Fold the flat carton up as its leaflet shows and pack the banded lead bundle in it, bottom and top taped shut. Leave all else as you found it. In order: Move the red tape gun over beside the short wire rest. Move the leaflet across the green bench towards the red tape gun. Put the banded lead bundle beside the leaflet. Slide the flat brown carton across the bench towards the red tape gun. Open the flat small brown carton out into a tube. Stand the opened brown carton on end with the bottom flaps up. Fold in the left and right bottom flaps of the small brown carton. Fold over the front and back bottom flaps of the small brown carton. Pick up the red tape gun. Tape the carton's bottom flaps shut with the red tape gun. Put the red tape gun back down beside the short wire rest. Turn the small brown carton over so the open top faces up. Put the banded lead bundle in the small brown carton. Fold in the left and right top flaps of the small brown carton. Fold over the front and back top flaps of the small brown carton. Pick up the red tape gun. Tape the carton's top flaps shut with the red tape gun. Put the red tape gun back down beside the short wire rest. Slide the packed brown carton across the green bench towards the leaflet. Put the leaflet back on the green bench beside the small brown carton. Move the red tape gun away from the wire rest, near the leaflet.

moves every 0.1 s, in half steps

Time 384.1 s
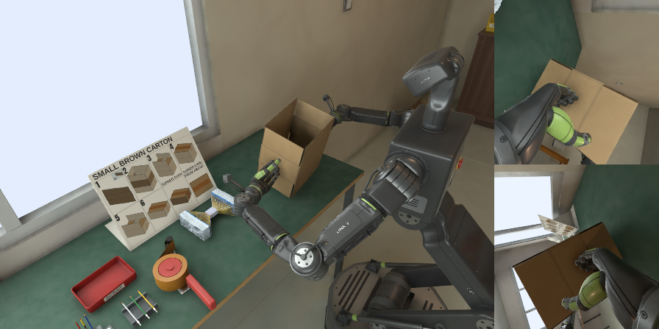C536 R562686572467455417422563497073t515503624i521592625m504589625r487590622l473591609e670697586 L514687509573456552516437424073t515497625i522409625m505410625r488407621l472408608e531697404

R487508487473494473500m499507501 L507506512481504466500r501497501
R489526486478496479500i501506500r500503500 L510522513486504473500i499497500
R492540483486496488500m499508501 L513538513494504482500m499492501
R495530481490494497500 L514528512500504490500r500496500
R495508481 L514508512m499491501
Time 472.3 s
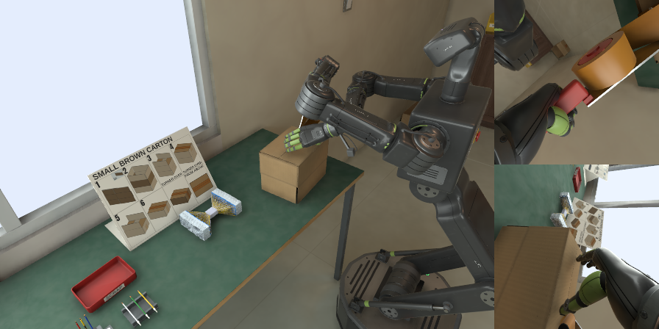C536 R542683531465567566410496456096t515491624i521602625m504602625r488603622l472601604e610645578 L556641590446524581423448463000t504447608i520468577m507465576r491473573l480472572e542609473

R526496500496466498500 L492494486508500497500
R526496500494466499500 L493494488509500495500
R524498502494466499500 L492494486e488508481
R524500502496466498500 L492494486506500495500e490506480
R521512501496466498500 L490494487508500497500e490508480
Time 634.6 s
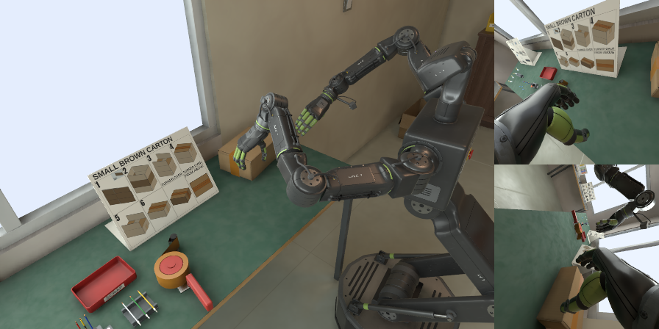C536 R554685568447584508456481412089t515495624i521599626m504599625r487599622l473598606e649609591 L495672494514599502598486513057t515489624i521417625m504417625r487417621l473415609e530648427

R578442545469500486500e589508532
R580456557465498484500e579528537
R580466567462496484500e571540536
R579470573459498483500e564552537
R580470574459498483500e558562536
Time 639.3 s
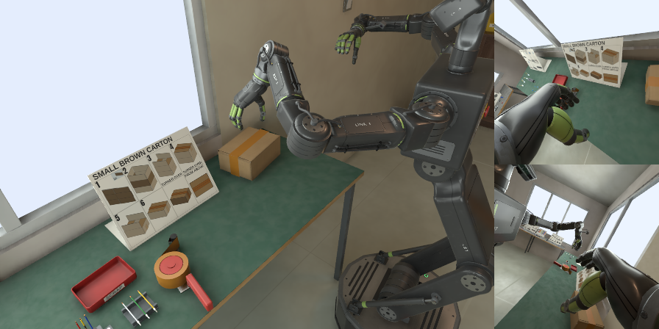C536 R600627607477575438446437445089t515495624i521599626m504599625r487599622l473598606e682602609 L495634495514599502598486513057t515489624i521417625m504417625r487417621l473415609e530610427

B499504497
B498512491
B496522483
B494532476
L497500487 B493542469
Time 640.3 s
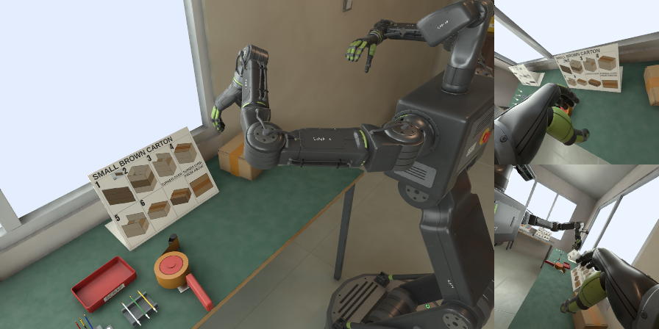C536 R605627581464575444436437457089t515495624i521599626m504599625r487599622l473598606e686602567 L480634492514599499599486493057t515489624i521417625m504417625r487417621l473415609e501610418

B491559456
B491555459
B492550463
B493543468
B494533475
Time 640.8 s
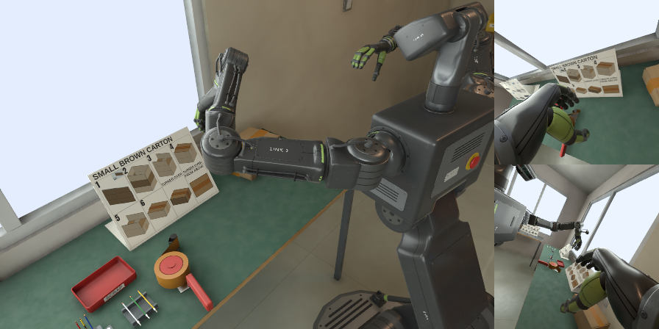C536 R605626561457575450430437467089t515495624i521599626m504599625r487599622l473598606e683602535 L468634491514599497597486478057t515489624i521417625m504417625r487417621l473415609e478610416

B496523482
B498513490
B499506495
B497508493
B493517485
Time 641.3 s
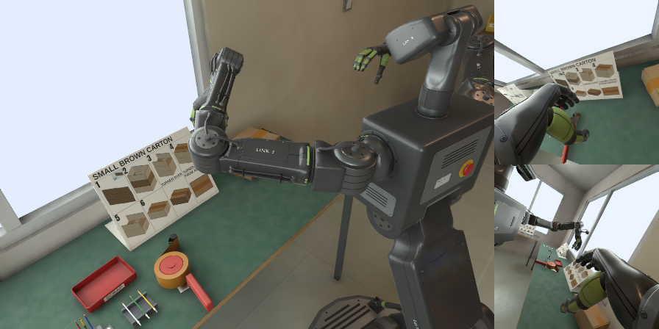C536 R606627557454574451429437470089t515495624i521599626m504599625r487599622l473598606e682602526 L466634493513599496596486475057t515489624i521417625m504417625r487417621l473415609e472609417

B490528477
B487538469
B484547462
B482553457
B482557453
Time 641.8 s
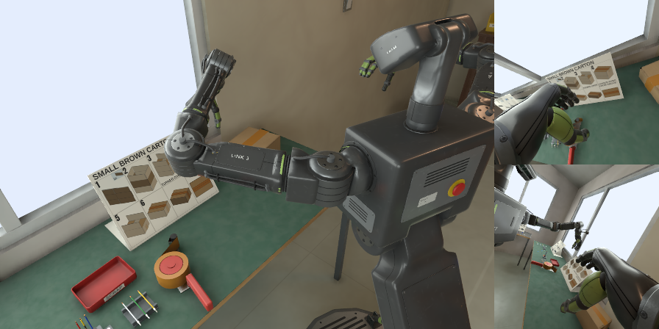C536 R607626537449575458425437479089t515495624i521599626m504599625r487599622l473598606e679601499 L460634492513599495592486463057t515489624i521417625m504417625r487417621l473415609e456610415

B481559450
B480561448
B481561450
L497498495 B481559452
B482554455
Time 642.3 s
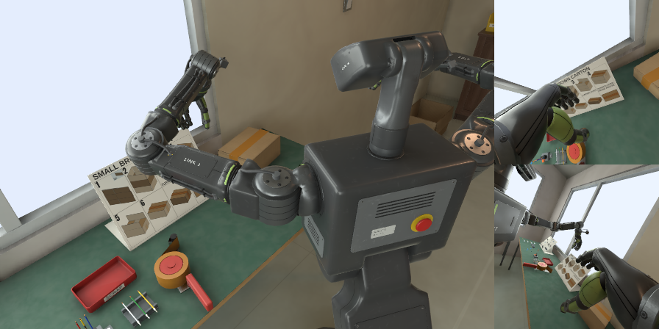C536 R604627510442575468423437494089t515495624i521599626m504599625r487599622l473598606e668602459 L452634493512599493583486446057t515489624i521417625m504417625r487417621l473415609e434610419

B484548460
B487541466
B489532473
B492522481
B495512489
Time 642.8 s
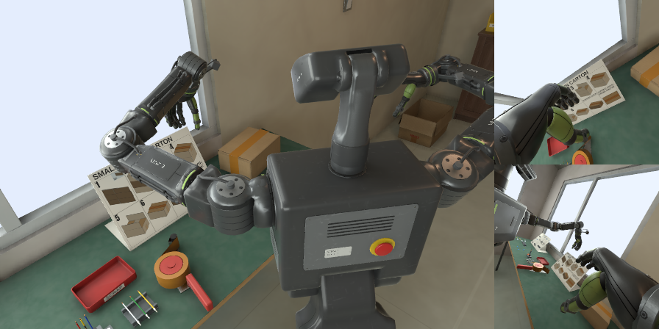C536 R599626494438575475422437503089t515495624i521599626m504599625r487599622l473598606e657602436 L446634495511599491576486437057t515489624i521417625m504417625r487417621l473415609e421610424

hold
hold
hold
hold
hold
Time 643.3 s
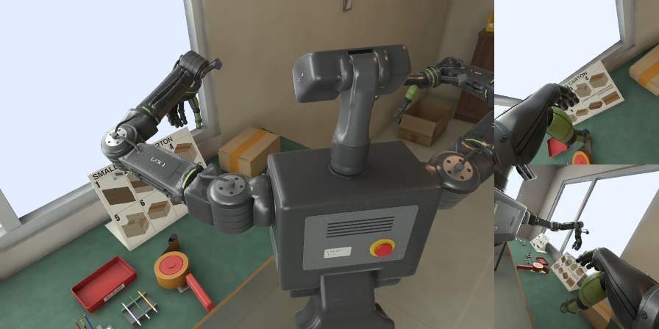C536 R601627493438574475423437503089t515495624i521599626m504599625r487599622l473598606e657602434 L447634496510599491576486436057t515489624i521417625m504417625r487417621l473415609e420610424

hold
hold
hold
hold
L465510511500502500500
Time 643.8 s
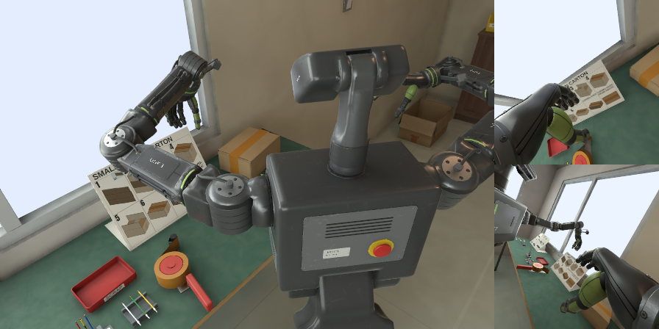C536 R600627493438575475423437503089t515495624i521599626m504599625r487599622l473598606e657602434 L447634495511599491576486436057t515489624i521417625m504417625r487417621l473415609e420610423

L428522525498502498500
L414528530498502496500
L419528532498504498500
L421526532498504498500
L423524532498504498500
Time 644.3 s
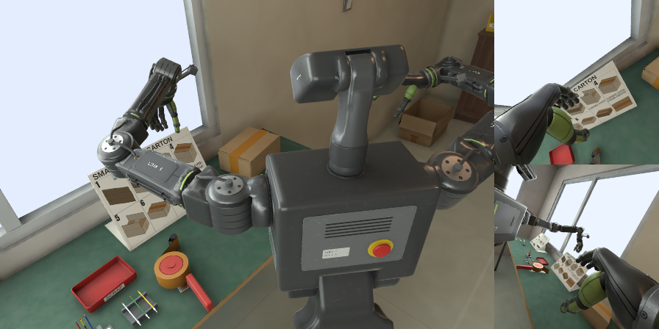C536 R600627493438575476423437503089t515495624i521599626m504599625r487599622l473598606e657602434 L426641503513598488573483434057t515489624i521417625m504417625r487417621l473415609e418613422

L424524530
L424526530500502498500
L422528530500504498500
L424530530500504498500e524496534
L432540529500502500500
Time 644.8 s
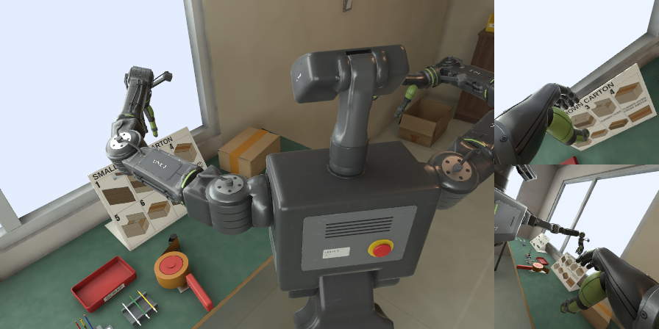C536 R600627493438575476423437503089t515495624i521599626m504599625r487599622l473598606e657602434 L405649512515598486571479432057t515489624i521417625m504417625r487417621l473415609e422614427

L442552526500502500500
L461570517
L477580508
L492566499
L503546492
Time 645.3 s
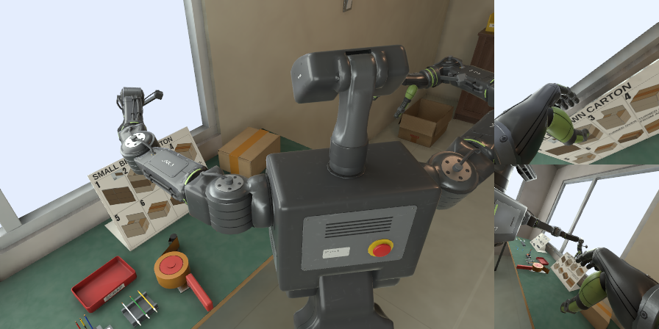C536 R600627493438575475423437503089t515495624i521599626m504599625r487599622l473598606e657602434 L395666516515598485570478432057t515489624i521417625m504417625r487417621l473415609e426620432

L507534488
L507532488
L507526492
L504520494
L502510496
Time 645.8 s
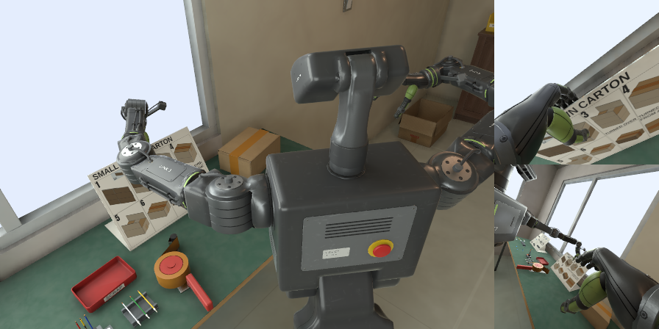C536 R600627493438575475423437503089t515495624i521599626m504599625r487599622l473598606e657602434 L397675514515598486570479432057t515489624i521417625m504417625r487417621l473415609e424624429

hold
hold
L502496496
hold
Lt500495500i500505500m500505500r500505500l500506500
hold
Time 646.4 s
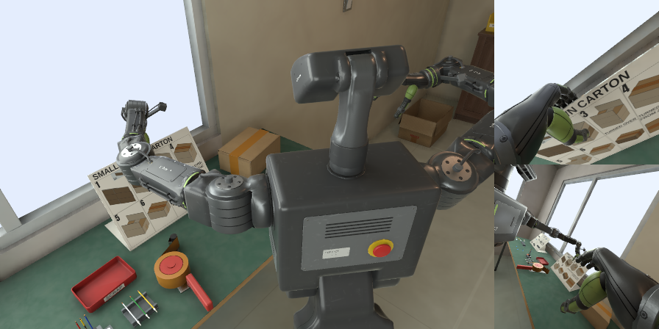C536 R600627493438575475423437503089t515495624i521599626m504599625r487599622l473598606e657602434 L397676514515598486570479432056t515488624i521418625m504418625r487418622l473416609e424625429

Lt500495500i500505500m500505500r500505500l500506500
Lt500496500i500505500m500505500r500505500l500506500
Lt500496500i500505500m500505500r500505500l500506500
Lt500496500i500505500m500504500r500505500l500506500
Lt500496500i500505500m500504500r500505500l500505500
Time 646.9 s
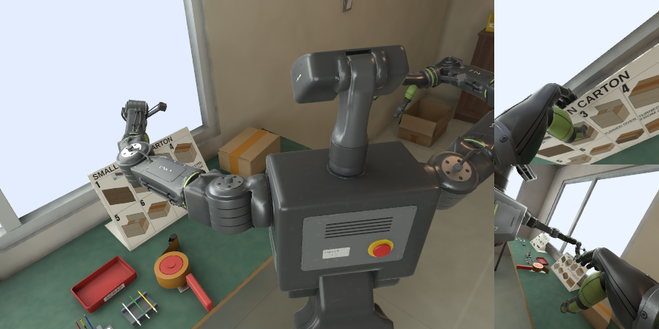C536 R600627493438575475423437503089t515495624i521599626m504599625r487599622l473598606e657602434 L397676514515598486570479432040t515481624i521426625m504426625r487426622l473427609e424625429

Lt500496500i500504500m500504500r500505500l500505500
Lt500496500i500504500m500504500r500505500l500505500
Lt500496500i500504500m500504500r500505500l500505500
Lt500496500i500504500m500504500r500505500l500505500
Lt500496500i500504500m500504500r500505500l500505500
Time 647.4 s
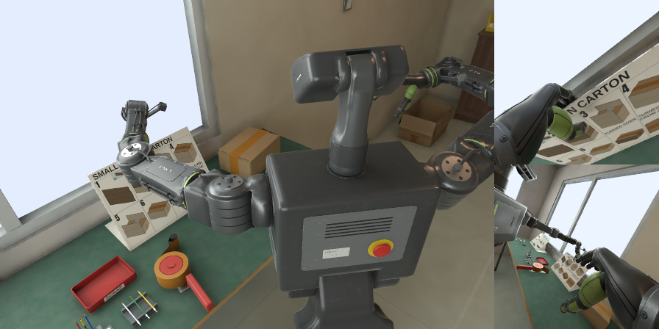C536 R600627493438575475423437503089t515495624i521599626m504599625r487599622l473598606e657602434 L397676514515598486570479432030t515476624i521432625m504432625r488433622l473434609e424625429

Lt500495500i500504500m500504500r500505500l500505500
Lt500495500i500505500m500504500r500505500l500504500
Lt500495500i500505500m500504500r500505500l500505500
Lt500495500i500505500m500504500r500505500l500499500
Lt500495500i500505500m500504500r500505500
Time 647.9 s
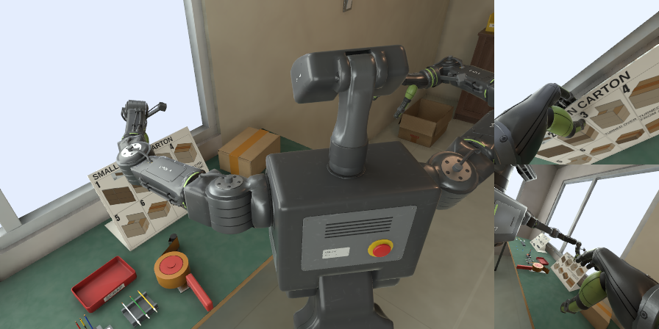C536 R600627493438575475423437503089t515495624i521599626m504599625r487599622l473598606e657602434 L397676514515598486570479432015t515469624i521440625m504438625r487442622l472440609e424625429

Lt500495500i500505500m500504500r500505500
Lt500495500i500505500m500505500r500501500
Lt500495500i500505500m500505500r500499499
Lt499495500i500505500m500505500
Lt499495500i500501500m500505500
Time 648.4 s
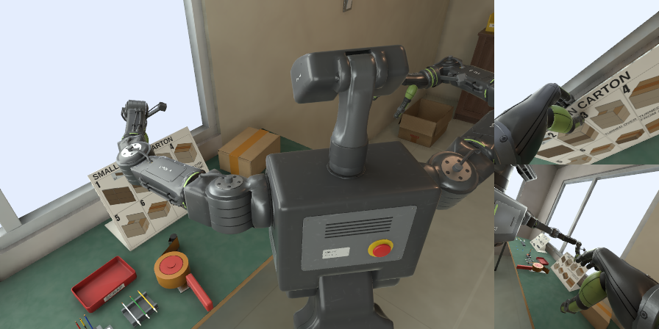C536 R600627493438575475423437503089t515495624i521599626m504599625r487599622l473598606e657602434 L397676514515598486570479432002t515462625i521446626m504445625r487443621l472437609e424625429

Lt500495498i500504498m500501499
Lt502484494i499510496m500503498r500501500l500501500
Lt503475488i499516493m500506496r501502499
Lt504473486i498517492m500508495r501503499
L505484492t503473487i498518492m501509496l500501500
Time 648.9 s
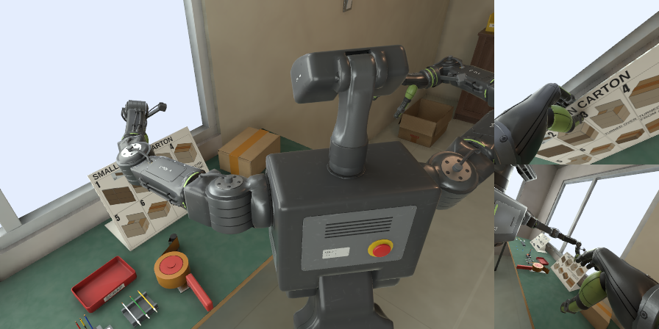C536 R600627493438575475423437503089t515495624i521599626m504599625r487599622l473598606e657602434 L397676514515598485570479432000t516458624i522446626m504445625r488443621l472438609e424625429

L511458487m501509496l500501500
L517440481
L524434478t505474488i503519492l500501500e485474485
L528436474e483470481
L528442472e485476481
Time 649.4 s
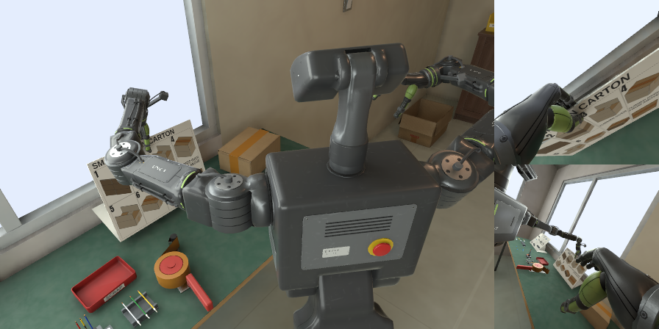C536 R600626493438575476423437503089t515495624i521599626m504599625r487599622l473598606e657601434 L402662510515598486570480432000t516459624i521447626m504447625r488445620l473440609e419619423

L530446470
L532442472t502473487i498517492l500501500
L530448476
L526458480
L517472485
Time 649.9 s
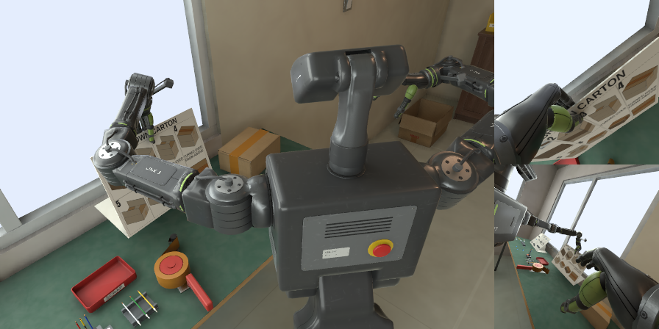C536 R600627493438575475423437503089t515495624i521599626m504599625r487599622l473598606e657602434 L409651504515598486570480432000t514459624i516447625m504447625r488445620l473440609e416616418

L507486492i503519491m501506496l500501500
hold
hold
L502496498t502474487i499518492m500507497l500501500
L515494485500502500500
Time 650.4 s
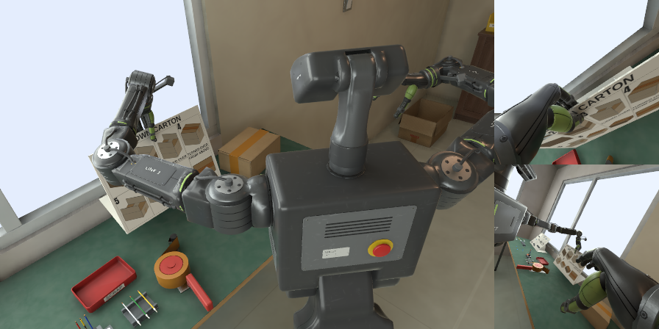C536 R600627493438575475423437503089t515495624i521599626m504599625r487599622l473598606e657602434 L410649503515598486570479432000t516459624i521447625m505446625r488444621l473441609e416615418

L539490465500504498500i498516493r500503499l500501500
L554488452502506498500
L560488446502508498500
L562488449502508496500
L560488450502506496500
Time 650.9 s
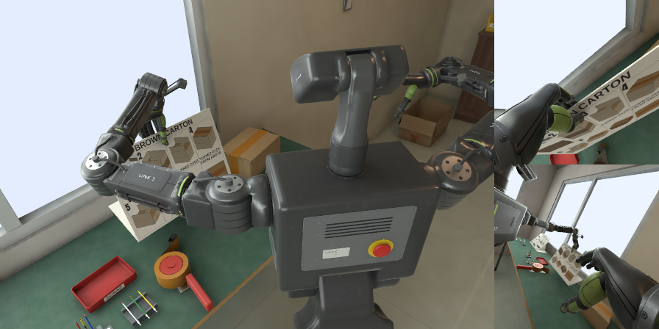C536 R600626493438575476423437503089t515495624i521599626m504599625r487599622l473598606e657602434 L424647492515598487566480427000t516459624i523447626m504446625r488445620l473442609e411616409

L560488452502506496500
L560488452500506498500
L560488452500506498500
L562488451500506498500
L564490451500506498500
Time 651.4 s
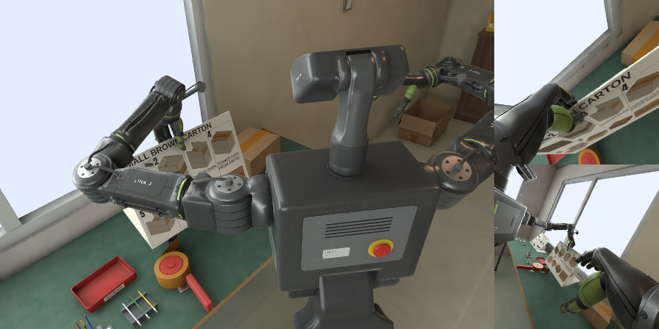C536 R600627493438575475423437503089t515495624i521599626m504599625r487599622l473598606e657602434 L440644479516598488561480424000t516459624i523447626m504446625r488446620l473443609e409616403

L566494453500506496500e500494498
L567496457500506498500e502490504
L567496459500504498500
L569496461500504498500
L569496465500506498500
